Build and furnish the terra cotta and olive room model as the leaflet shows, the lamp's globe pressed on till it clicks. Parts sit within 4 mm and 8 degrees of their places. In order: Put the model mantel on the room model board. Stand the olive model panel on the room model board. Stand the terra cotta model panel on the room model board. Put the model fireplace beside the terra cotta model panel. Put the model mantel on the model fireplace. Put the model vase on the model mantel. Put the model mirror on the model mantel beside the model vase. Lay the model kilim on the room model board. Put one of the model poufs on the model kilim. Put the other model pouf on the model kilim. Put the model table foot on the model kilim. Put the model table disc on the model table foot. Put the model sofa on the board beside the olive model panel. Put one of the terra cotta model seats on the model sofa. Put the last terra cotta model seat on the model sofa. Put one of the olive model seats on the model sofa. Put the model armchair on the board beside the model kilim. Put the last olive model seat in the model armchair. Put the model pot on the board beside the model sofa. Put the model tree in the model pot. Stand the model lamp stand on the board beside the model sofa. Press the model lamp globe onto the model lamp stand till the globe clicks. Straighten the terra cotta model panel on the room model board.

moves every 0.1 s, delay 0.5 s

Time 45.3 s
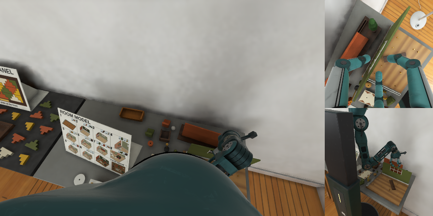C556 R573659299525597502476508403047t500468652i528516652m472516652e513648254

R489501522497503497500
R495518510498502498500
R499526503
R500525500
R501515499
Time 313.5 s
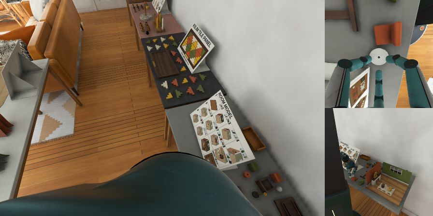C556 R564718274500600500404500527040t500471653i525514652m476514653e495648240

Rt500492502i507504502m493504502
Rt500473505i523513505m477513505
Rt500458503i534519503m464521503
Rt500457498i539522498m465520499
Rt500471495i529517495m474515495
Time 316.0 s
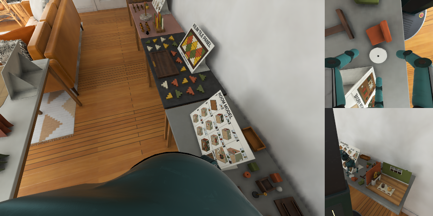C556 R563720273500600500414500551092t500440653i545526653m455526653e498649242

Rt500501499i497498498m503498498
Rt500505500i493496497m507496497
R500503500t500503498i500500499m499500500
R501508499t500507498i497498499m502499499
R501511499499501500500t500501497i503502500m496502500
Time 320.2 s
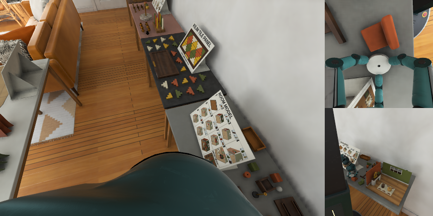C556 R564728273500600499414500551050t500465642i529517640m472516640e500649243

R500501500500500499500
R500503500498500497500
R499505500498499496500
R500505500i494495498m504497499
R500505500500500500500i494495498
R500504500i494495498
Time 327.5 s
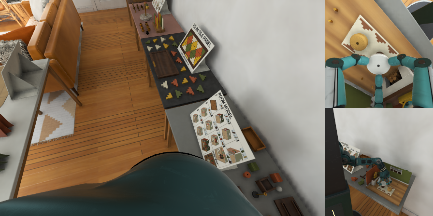C556 R601714186503600499453502588049t500467640i528516639m472516639e533642230

R500501501i495495497m505496498
R500503501500500501500i495495497m505496498
R500504500i495495497m505496497
R500504500i495495498m505496498
R500504500i495495498m505496498
R500503500i495495498m505496498
R500503500i495495497m505496497
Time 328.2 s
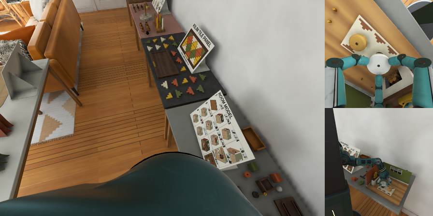C556 R601714186503600499453502588049t500467640i528516639m472516639e534642230

R500504500i495495497m505496497
R500503500i495495497m505496497
R500502501i495495498m505496498
Ri495495498m505496498
Ri495495498m505496498
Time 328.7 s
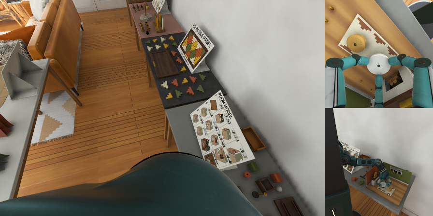C556 R601716186502600499453502588049t500467640i528516639m472516639e534641230

R500500500i495495498m505496498
Ri495495498m505496498
Ri495495498m505496498
Ri495495498m505496498
Ri495495497m505496497
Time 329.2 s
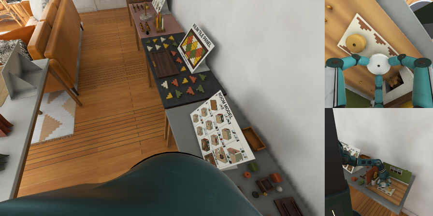C556 R601717186503600499453502588049t500467640i528516639m472516639e535641230

Ri495495497m505496497
Rt500503499i497497499m503498499
R501501500t500501500i500500501m500500501
Rt500500501i501500502m499500502
Rt500498503i502501503m498501503
Rt500496504i502501504m498501504
R500501500t500497504i503502505m497502505
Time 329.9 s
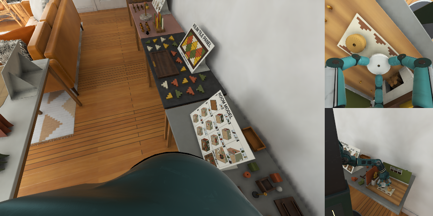C556 R601717186502600499453502588049t500467640i528516639m472516639e535641230

R500497500t500494505i504503506m496502505
R500488501i504502505m496502504
R500479501t500497502i502501502m498501502
R500474500m499501500
R500472500i500500499
R500470500
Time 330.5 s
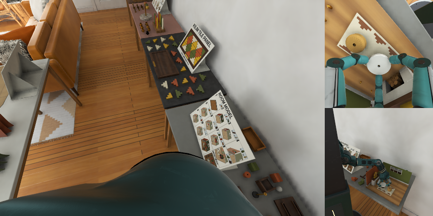C556 R601717186502600499453502588056t500464644i532518645m469518645e535641230

R500476500
R499489500
R500497500
R500500500
hold
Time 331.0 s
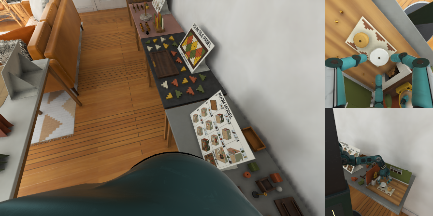C556 R602705186503600499453502588063t500460647i535520648m465520647e532642231

Rt500496501i503502501m497502501
Rt500479504i517510504m482510504
Rt500456501i536521502m464521502
Rt500445491i549529492m450529492
Rt500454485i543525486m457525486
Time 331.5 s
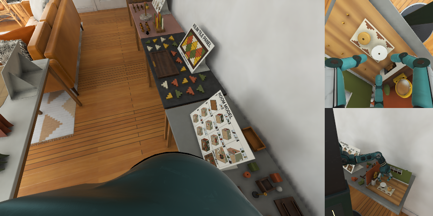C556 R601700186502600499453502588064t500460647i535520647m465520647e532642231

Rt500474487
Rt500489493i512507492
Rm496502497
hold
hold
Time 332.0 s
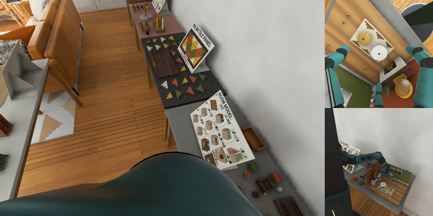C556 R601700186502600499453502588148t500403643i583548645m417548645e532642231

Rt500500499
R499494504500501500500
R496483511500502501500
R494472518500504502500
R493466524501506504500
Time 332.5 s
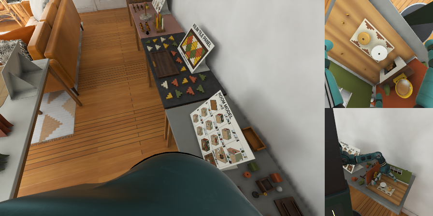C556 R601700186502600499453502588148t500392636i594555637m407554638e532642231

R493462529501509505500
R491458533501511506500
R489461538502511507500
R486471543502510507500
R485482544502509506500
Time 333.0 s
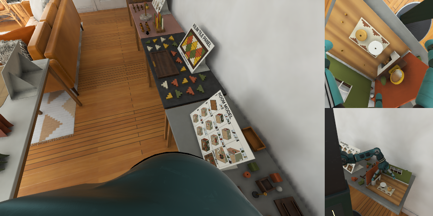C556 R599689193500600500458500591148t500392635i594555637m407554638e532643234

R486492544502507505500
R489498535502504503500
R494501517501502502500
R499501504
hold
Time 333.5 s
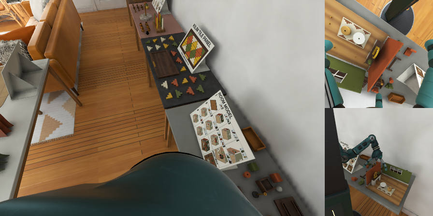C556 R592672214490599502477495597148t500392635i595555637m407554638e535642240

hold
B503500499
B514500495
B529500490
B542499485
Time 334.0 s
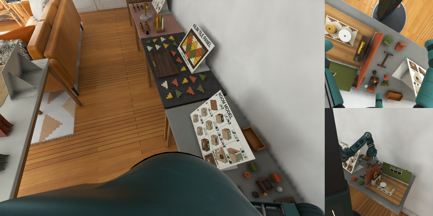C556 R590672224487599504481494598148t500392635i595555637m407554638e535643243

B551499482
B556499482
B554499483
B546499484
B534500489
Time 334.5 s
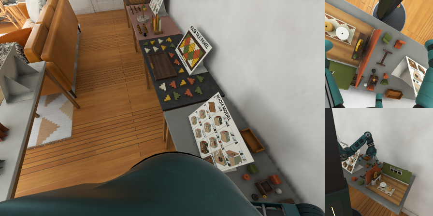C556 R590672224487599505481493598148t500392635i595555637m407554638e535643245

B519500495
B506500496
B502500490
B504500481
B508500470
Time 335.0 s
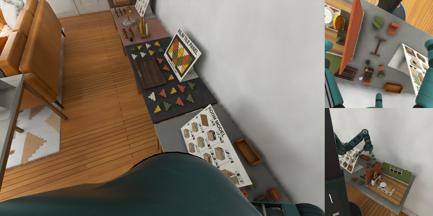C557 R589672223487599504481494598148t500392635i595555637m407554638e534643241

B511500461
R501500503 B514499452
B516499445
B518499439
R500500498 B520499433
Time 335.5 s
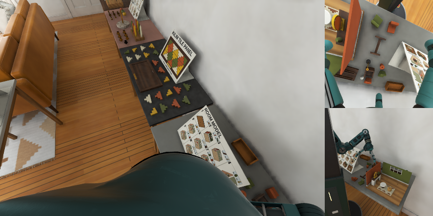C556 R590672224487599505481493598148t500392635i595555637m407554638e535643244

R500500499 B521499427
B522498423
R500500501 B523498420
B523498420
B523498422
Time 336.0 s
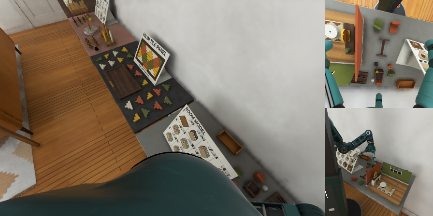C556 R590672223487599504481493598148t500392635i595555637m407554638e535643243

B522498422
B521498425
B521498429
B520498435
B517499441
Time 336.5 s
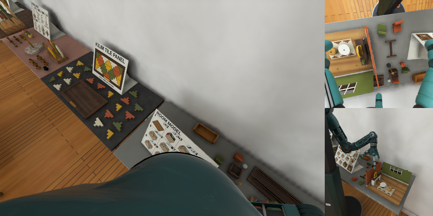C556 R590671223487599504481493598148t500392635i595555637m407554638e535643243

B515499447
B513499455
B511499463
R500500500 B508499473
B505499482
